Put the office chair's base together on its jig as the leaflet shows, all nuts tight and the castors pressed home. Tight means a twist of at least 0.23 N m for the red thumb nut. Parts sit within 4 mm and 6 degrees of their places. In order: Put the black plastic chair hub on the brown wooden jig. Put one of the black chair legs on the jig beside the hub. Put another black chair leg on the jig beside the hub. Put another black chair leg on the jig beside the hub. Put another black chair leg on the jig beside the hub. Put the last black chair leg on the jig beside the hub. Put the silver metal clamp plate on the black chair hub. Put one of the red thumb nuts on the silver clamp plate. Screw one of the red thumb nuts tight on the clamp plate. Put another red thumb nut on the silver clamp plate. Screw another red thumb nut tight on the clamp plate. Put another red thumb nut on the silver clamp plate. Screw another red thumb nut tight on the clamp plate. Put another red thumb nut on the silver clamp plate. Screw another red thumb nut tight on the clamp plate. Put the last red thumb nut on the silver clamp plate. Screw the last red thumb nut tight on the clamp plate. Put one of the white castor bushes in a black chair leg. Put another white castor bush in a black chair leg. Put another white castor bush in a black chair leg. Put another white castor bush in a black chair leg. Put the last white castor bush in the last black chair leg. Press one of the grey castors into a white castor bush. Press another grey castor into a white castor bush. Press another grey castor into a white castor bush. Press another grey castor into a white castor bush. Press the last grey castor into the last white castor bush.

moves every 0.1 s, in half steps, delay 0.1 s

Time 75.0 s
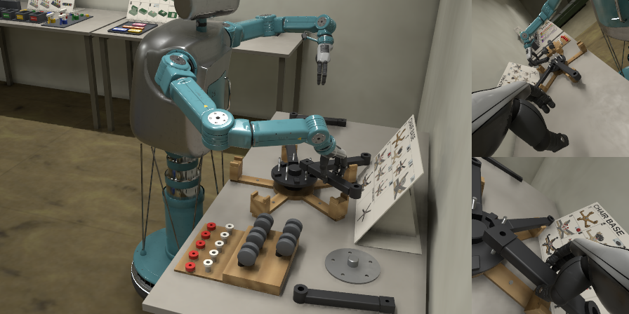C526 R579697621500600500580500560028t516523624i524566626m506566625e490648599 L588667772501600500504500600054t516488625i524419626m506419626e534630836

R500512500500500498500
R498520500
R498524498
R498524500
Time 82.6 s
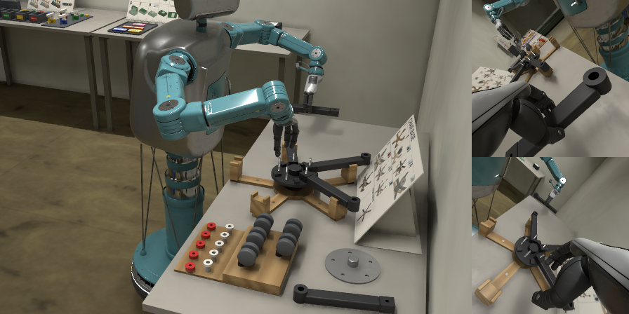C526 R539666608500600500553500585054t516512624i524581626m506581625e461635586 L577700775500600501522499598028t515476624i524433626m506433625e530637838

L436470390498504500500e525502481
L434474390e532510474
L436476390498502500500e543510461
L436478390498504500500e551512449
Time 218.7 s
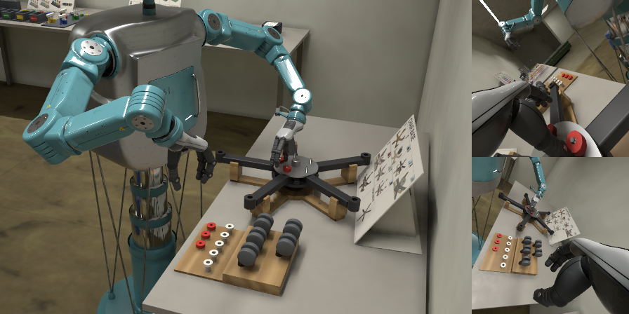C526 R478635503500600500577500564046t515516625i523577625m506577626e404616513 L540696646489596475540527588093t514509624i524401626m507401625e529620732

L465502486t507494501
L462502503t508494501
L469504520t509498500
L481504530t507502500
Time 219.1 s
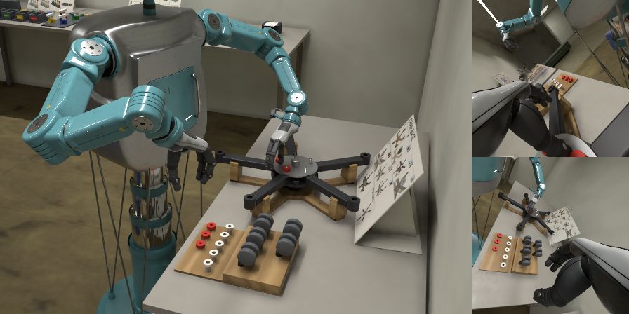C526 R478635503500600500577500564046t515516625i523577625m506577626e404616513 L536696642489596475540528587086t513502625i524401626m507401625e529621731

L496502531t503505500
L512500528t500507499
L522500520t498505499
L531500510t495505499
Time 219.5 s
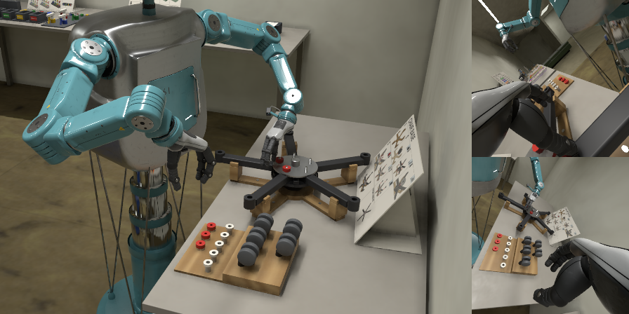C526 R478635503500600500577500564046t515516625i523577625m506577626e404616513 L533697649489596475539528588087t523502625i524401626m507401625e527618735

L532500506t493503499
L532498506t491502499
L518492511t494498500i500504500m500505500
L503482516
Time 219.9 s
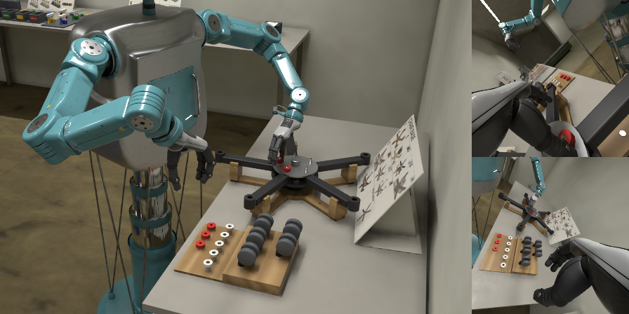C526 R478635503500600500577500564046t515516625i523577625m506577626e404616513 L538697651489596475539528588092t519508624i524401626m507401625e528619734

L496478519506500497500i500508500m500509500
L499482518513500493500t500496501i500499500m499500500
L505492515519500492500t500491501i500501500m500501500
L507504513523500492500t500494500i500503500m500504500
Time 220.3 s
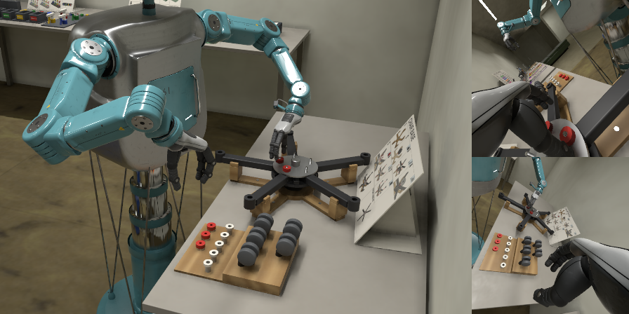C526 R478635503500600500577500564046t515516625i523577625m506577626e404616513 L540693655491597479540523589082t515505624i524407626m506408625e527614737

L504510511525500491500t500491500i500510500m500511500
L504514509522500490500t500490500i500510500m500512500
L501518504517500491500t500489500i500510500m500512500
L499522496509500496500t500490500i500510500m500511500
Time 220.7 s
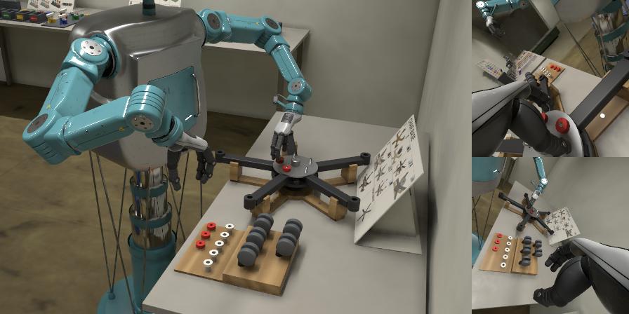C526 R478635503500600500577500564046t515516625i523577625m506577626e404616513 L541694658497600494541507591067t515496625i524413626m506414625e528613736

L497524496504500499500t500491500i500510500m500505500e508508488
L498524498t500491500i500505500m500504500
L500516500t500500499i500502499
Lt500495499i500505499m500505499
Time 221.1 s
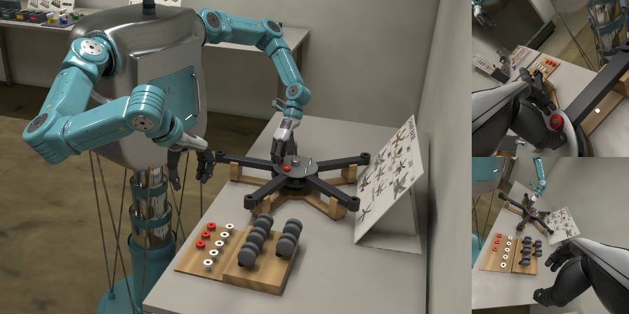C526 R478635503500600500577500564046t515516625i523577625m506577626e404615513 L541699658500600500541500591041t515482625i524426626m506426625e529615734

Lt500498500i500502500m500501500
L500500500t500495500i500502500m500502500
Lt500499500i500499500m500499500
Lm500499500
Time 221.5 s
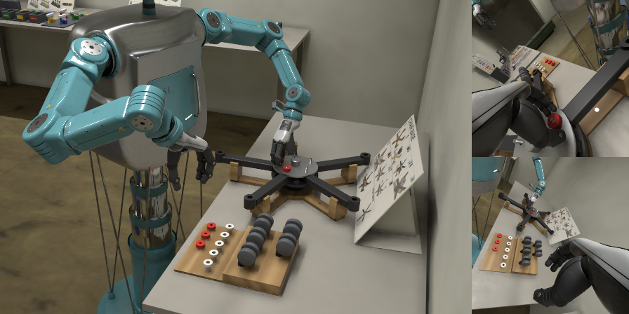C526 R478635503500600500577500564046t515516625i523577625m506577626e404615513 L541701658500600500541500591034t515478624i524429625m506429625e529615734

hold
hold
L502498498502492500500
L501496496502484500500t500498500i500502500m500503500
L500496498500488500500t500496500i500504500m500505500
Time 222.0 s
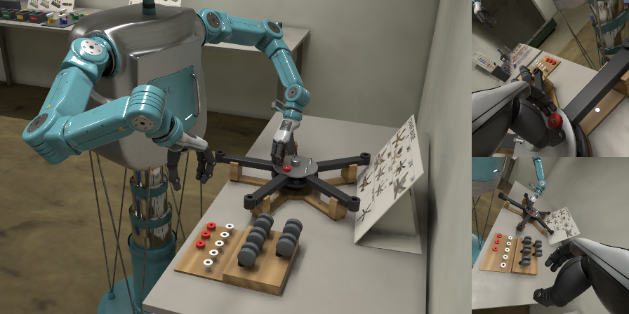C526 R478635503500600500577500564046t515516625i523577625m506577626e404615513 L541700658500600500537500593035t515478624i524428625m506428625e529615734

L500498500t500496500i500504500m500505500
L500500500500498500500t500496500i500504500m500505500
Lt500501500i500504500m500505500
Li500504500m500505500
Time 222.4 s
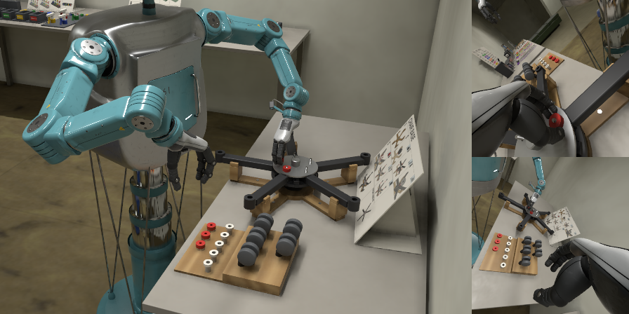C526 R478635503500600500577500564046t515516625i523577625m506577626e404615513 L541700658500600500534500594027t515475624i524432625m506433625e529614735

Li500504500m500505500
Li500504500m500505500
L500500500500506500500i500504500m500501500
L500500500500536500500i500505500
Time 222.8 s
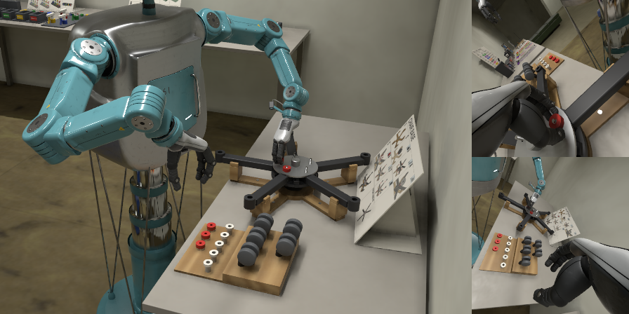C526 R478635503500600500577500564046t515516625i523577625m506577626e404615513 L541700657500600500534500594024t515477624i524438625m506439626e529614735

L500502500500568500500t500498500i500501500m500502499
L500500500500584500500t501488498i499505498m500507498
L498500500500588500500t502479494i498509496m499511495
L498500502502588500500t501478493i498511495m499510495
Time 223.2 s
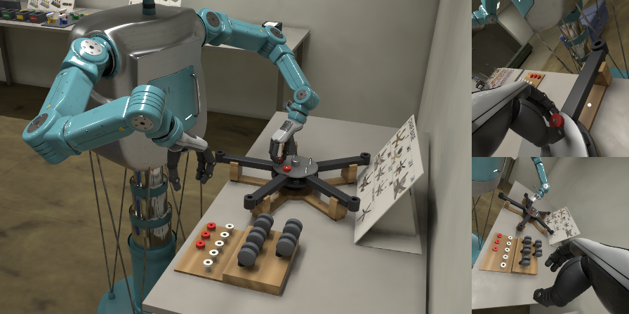C526 R478635503500600500577500564046t515516625i523577625m506577626e404615513 L541700657500600500574500568020t516474624i524438626m506441625e532619729

L498498502502582500500t500482495i499510496m500508496
L498498502502552500500m500507497
Lt499480494i498513496m500508496
Lt498477493i498514496m499509496
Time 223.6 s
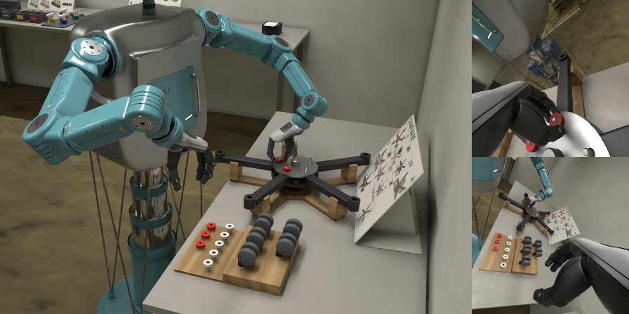C526 R478635503500600500577500564046t515516625i523577625m506577626e404615513 L541700657500600500596500527018t518473624i524438625m506443624e536625718

Lt498475491i497516495m500510495
L498498502500506500500m500510495
L499500504500540500500e514502475
L498500509500568500500t497475491
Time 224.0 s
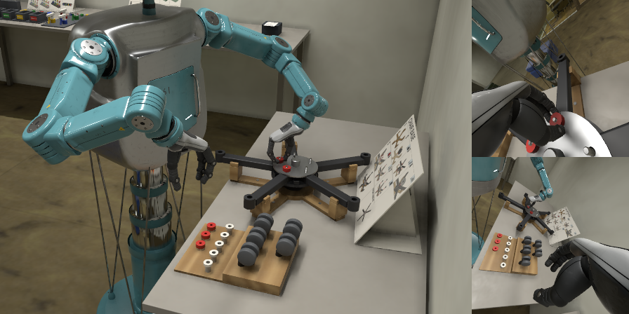C526 R478635503500600500577500564046t515516625i523577625m506577626e404615513 L541700657500600500598500522018t518473624i523438626m506443624e536625718

L500500508502552500500
L502500508502522500500
hold
hold
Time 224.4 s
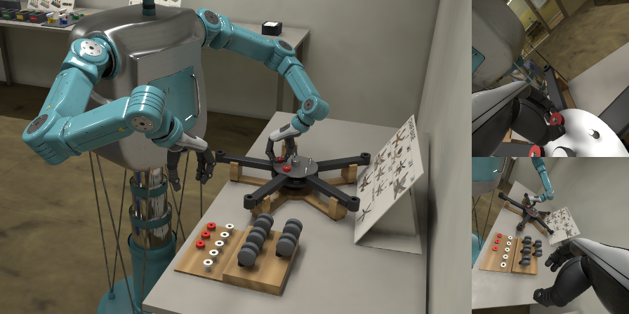C526 R478635503500600500577500564046t515516625i523577625m506577626e404616513 L540700658500600499600500492018t519473624i523437626m506443624e539626712

L502500510502528500500
L502500512502550500500t495475491
L502500512502538500500
L504500509502516500500
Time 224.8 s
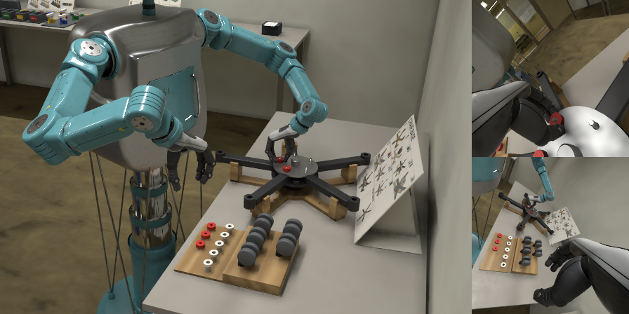C526 R478635503500600500577500564046t515516625i523577625m506577626e404616513 L540700658500600499596500471017t519473624i523437626m506443624e540627709

hold
Lt493475491m500509496
L502500512502504500500
L504500511502528500500
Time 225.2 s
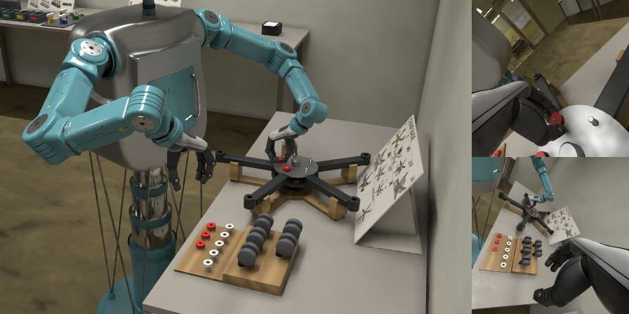C526 R478635503500600500577500564046t515516625i523577625m506577626e404616513 L540700658500600500595500468017t519473624i523437626m506443624e540627707

L505500513502548500500t492476491
L507500513502538498500
hold
Lt491476491
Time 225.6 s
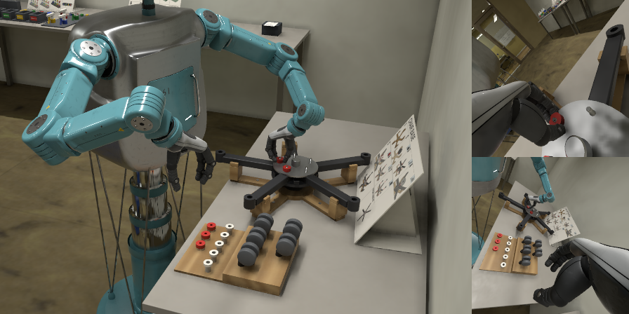C526 R478635503500600500577500564046t515516625i523577625m506577626e404616513 L540700658500600499585500447017t519473624i523438626m505443625e541628705

L506500511502502500500
Lt490476491i499515494
L506500511502506498500
L507500513502528498500
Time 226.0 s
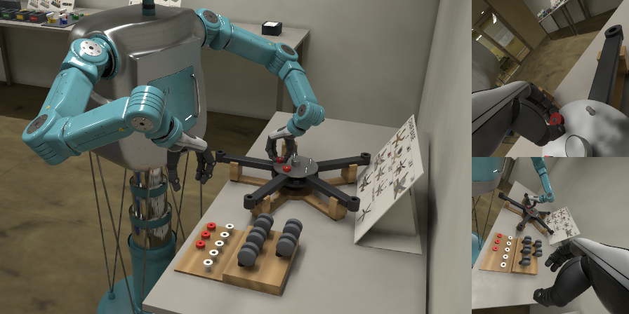C526 R478635503500600500577500564046t515516625i523577625m506577626e404616513 L540700658499600500584500446017t519473624i524438626m505443625e541628704

L509500513502548498500t489476491i497514495
L508500511502540500500
hold
Lt488476491
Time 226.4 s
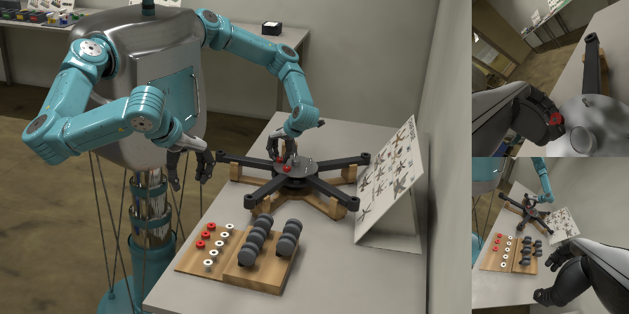C526 R478635503500600500577500564046t515516625i523577625m506577626e404616513 L540700658499600499569500428017t519473624i524438626m505443624e542628702

hold
L508500511502506498500
L510500510502528498500e505490495
L512500512502548498500t504473490i497518494m500513494e510484488
L514498511501538496500e508484490
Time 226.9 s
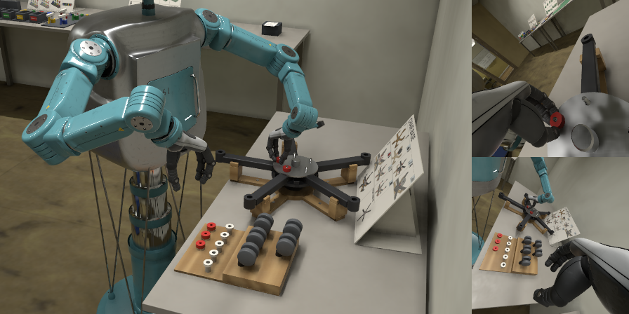C526 R478635503500600500577500564046t515516625i523577625m506577626e404616513 L540700658499600499563500423011t506468622i524438625m505445624e542628701

L518498509501516496500t513481494m500510495
hold
hold
L518498507t508484495i497513496m499506497
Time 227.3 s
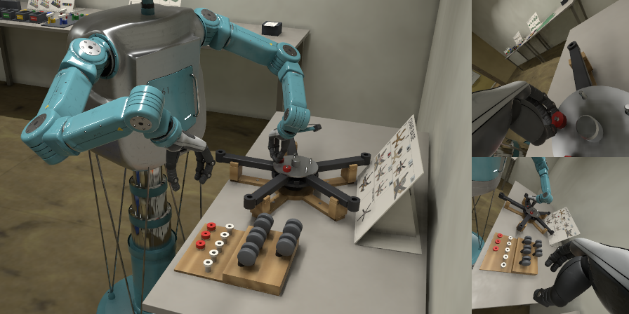C526 R478635503500600500577500564046t515516625i523577625m506577626e404615513 L539700658498600500549501413004t506464621i525440626m506450623e543626699

L515498505t503495499i499504499m499502499
Lt500501500i500499500m500499500
L513500506t500501500m501498500
Lt501502500i500499500
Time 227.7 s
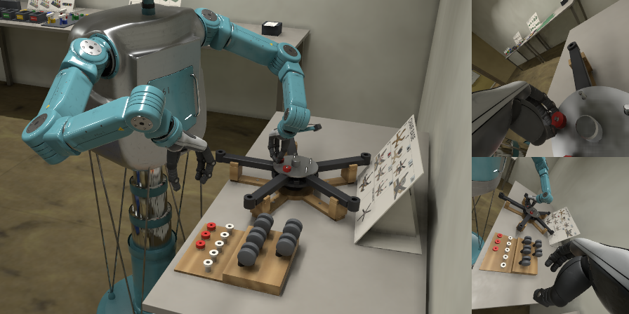C526 R478635503500600500577500564046t515516625i523577625m506577626e404615513 L539700658499600500549501413007t505465622i525437626m506449624e543626698

Lt501502500i500499500m500497500
Lt502507501i500496499m500491500
Lt506514502i500490499m501479501
Lt507512502i499489499m501477501
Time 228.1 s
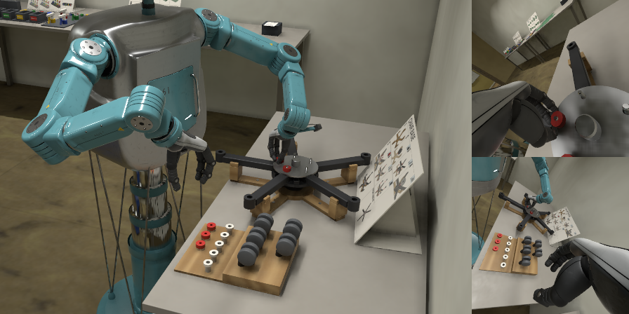C526 R478635503500600500577500564046t515516625i523577625m506577626e404615513 L540700658499600500549500413016t507470622i525434626m505445623e543626698

Lt506506502i499494500m501478501
Lt504501501i499500500m500495501
Li500502500m500503501
hold
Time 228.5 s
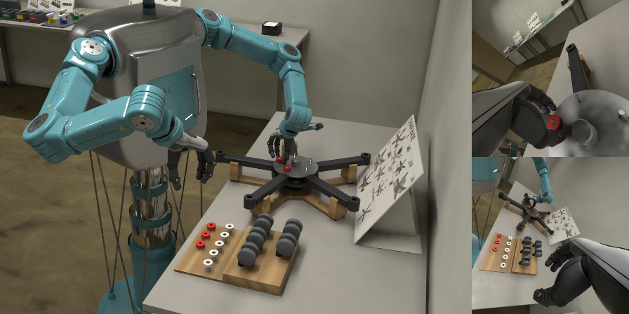C526 R478635503500600500577500564046t515516625i523577625m506577626e404615513 L541700659500600500549500413039t514479624i524427625m506423625e543626699

hold
L495478493e508486498
L488460482500496500500e513474491
L473466454500474500500e509488474
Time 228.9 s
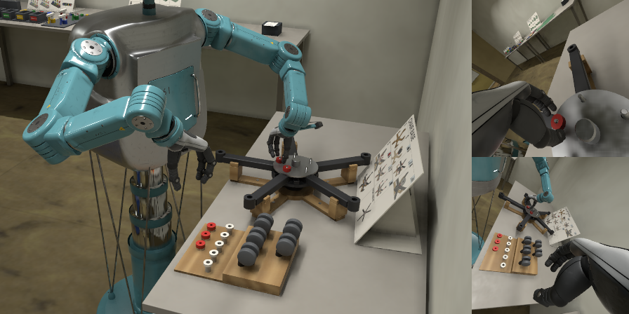C526 R478635503500600500577500564046t515516625i523577625m506577626e404616513 L540697658500600500549500413036t515479624i524427625m506427625e544625699

L453486427500450500500e502510459
L440500412500430500500e496526458
L438504408498420500500e493528465
L440506408498414502500
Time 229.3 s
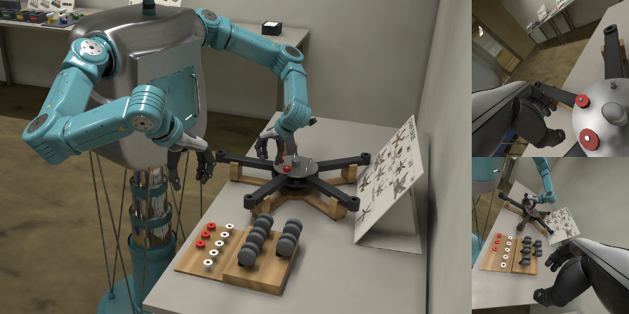C526 R478635503500600500577500564046t515516625i523577625m506577626e404616513 L532694645501600500574500433036t515479624i524427625m506427625e544626692

L442506411498412502500
L445508415498412500500
L445508417498412500500
L448510420498412500500
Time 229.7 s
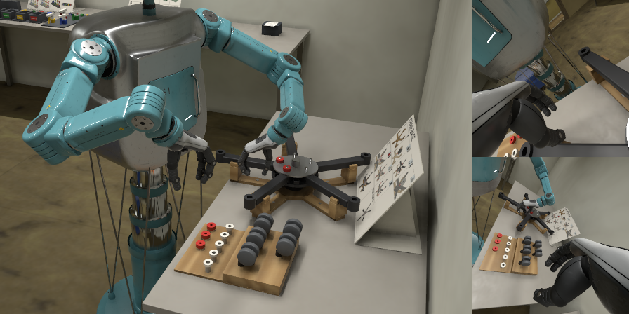C526 R478635503500600500577500564046t515516625i523577625m506577626e404616513 L518696624500600501600500497036t515479624i524427625m506427625e542632688

L450510422498412500500
L450510422498412500500
L450508422498412498500
L448510422498414498500
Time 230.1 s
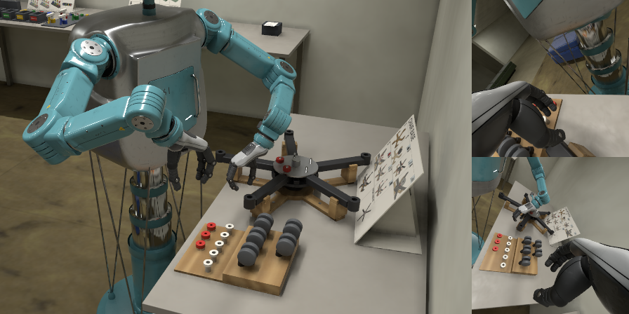C526 R478635503500600500577500564046t515516625i523577625m506577626e404616513 L508698608500600501582499557036t515479624i524427625m506427625e539638688

L446512421498414498500e457556476
L446512419496414499500e436572465
L447512416496412499500
L447514413496412499500
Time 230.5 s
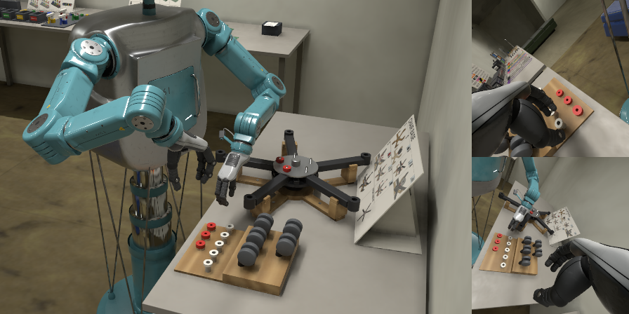C526 R478635503500600500577500564046t515516625i523577625m506577626e404615513 L496700591500600501533499594036t515479624i524427625m506427625e530649682

L444518409498414498500e389568420
L443520413498422498500e388548414
L446524421497432496500e392530417
L458530441499450496500
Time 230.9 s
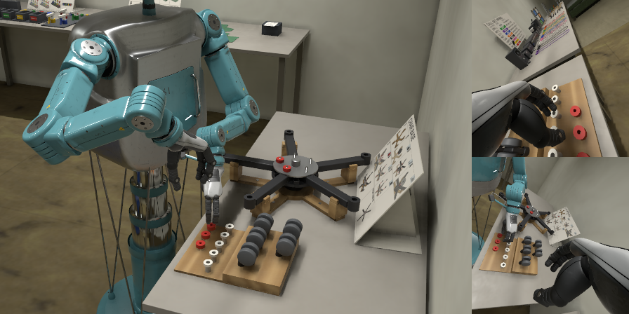C526 R478635503500600500577500564046t515516625i523577625m506577626e404616513 L484704573498600500475499597036t515479624i524427625m506427625e508662667

L470534463500466498500e443504456
L486526482500482498500e473500479
Le493500493
hold
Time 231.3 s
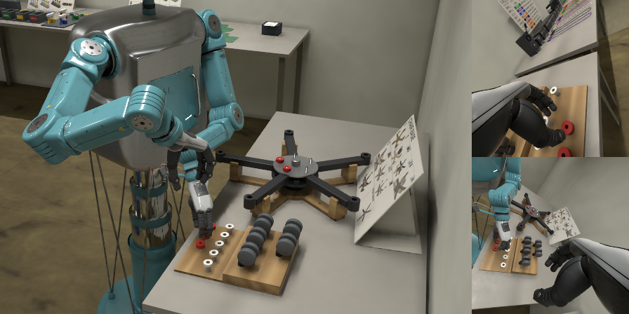C526 R478635503500600500577500564046t515516625i523577625m506577626e404615513 L479710566500600500455499589036t515479624i524427625m506427625e495664656

hold
L498518502e508496498
L496538503e514494497
L498546502e515492495
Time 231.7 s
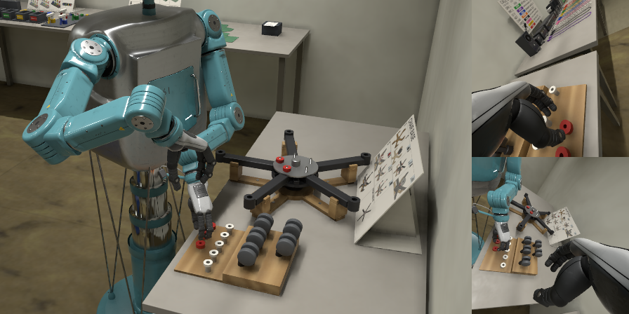C526 R478635503500600500577500564046t515516625i523577625m506577626e404615513 L479711566500600500455500589036t515479624i524427625m506427625e496664656

L500546502e515492493
L502538502498498500500e511492494
L502528502e507496495
L502516500
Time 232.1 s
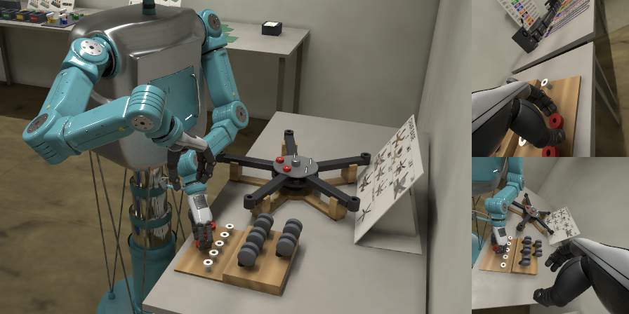C526 R478635503500600500577500564046t515516625i523577625m506577626e404615513 L479721566500600499454500589036t515479624i524427625m506427625e498662655

hold
hold
Lt501497500i500503500m500503500
Lt500495500i500505500m500505500
Li500505500m500505500
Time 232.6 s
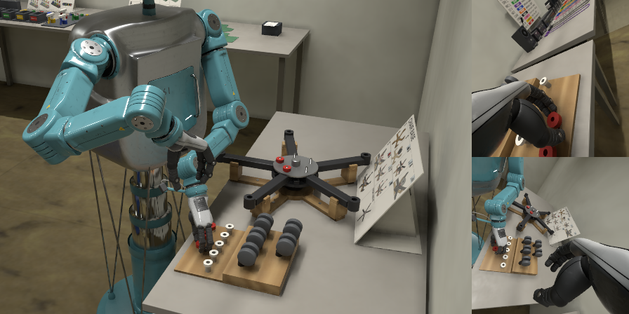C526 R478635503500600500577500564046t515516625i523577625m506577626e404616513 L479723566500600499454500589033t515477624i524429625m506429625e499662654

Lt500496500i500505500m500505500
Lt500496500i500505500m500505500
Lt500496500i500505500m500505500
Lt501500500i500505500m500505500
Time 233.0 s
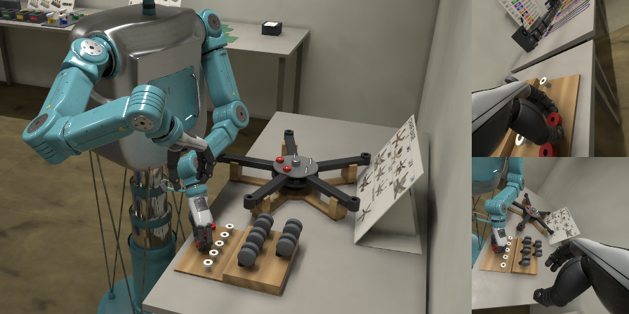C526 R478635503500600500577500564046t515516625i523577625m506577626e404616513 L479723566500600499454500589023t515473625i524435625m506435625e499662654

Lt500497499i499501499m500501499
Lt501492498i499502499m500502499
Lt501487497i499503499m500503498
hold
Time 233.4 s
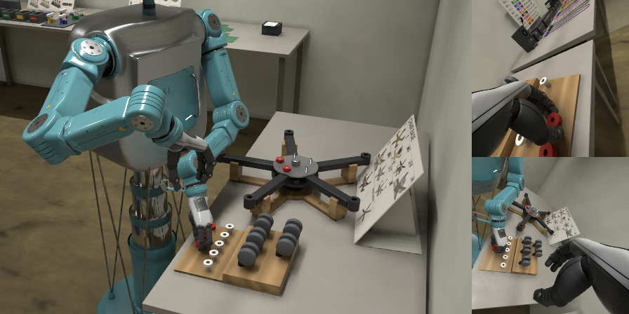C526 R478635503500600500577500564046t515516625i523577625m506577626e404616513 L479723566500600499454500589021t515472624i524436625m506436625e499662654

Li499506498m500505498
Lt500492498
Lt500493499i500505499m500504499
Li500504499
